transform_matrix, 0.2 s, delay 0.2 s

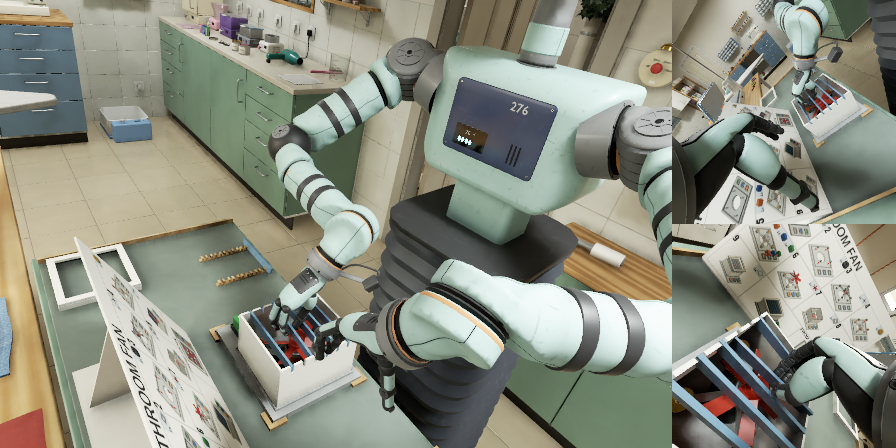R 427 -66 961, -1 -11 -99, 100 -8 0, 8, tips 12 30 104, 18 50 105, 3 50 106. L 506 152 1105, 0 0 -100, -9 100 0, 81, tips 13 10 103, 18 -89 104, 3 -90 105. Base. Camera 797 367 1512, -62 -60 -51, -75 65 14
right matrix: 0.078 0.997 -0.009 0.427 0.990 -0.078 -0.115 -0.066 -0.115 0.000 -0.993 0.961; gripper: 0.008; thumb: 0.012 0.030 0.104; index: 0.018 0.050 0.105; middle: 0.003 0.050 0.106
left matrix: -0.996 -0.089 -0.005 0.506 -0.089 0.996 -0.005 0.152 0.005 -0.004 -1.000 1.105; gripper: 0.081; thumb: 0.013 0.010 0.103; index: 0.018 -0.089 0.104; middle: 0.003 -0.090 0.105
base: 0.000 0.000 0.000

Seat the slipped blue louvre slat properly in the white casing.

right matrix: 0.077 0.997 -0.009 0.427 0.990 -0.078 -0.114 -0.066 -0.115 0.000 -0.993 0.960; gripper: 0.000; thumb: 0.012 0.035 0.104; index: 0.018 0.045 0.105; middle: 0.003 0.044 0.106
left matrix: -0.996 -0.089 -0.005 0.506 -0.089 0.996 -0.004 0.152 0.005 -0.003 -1.000 1.105
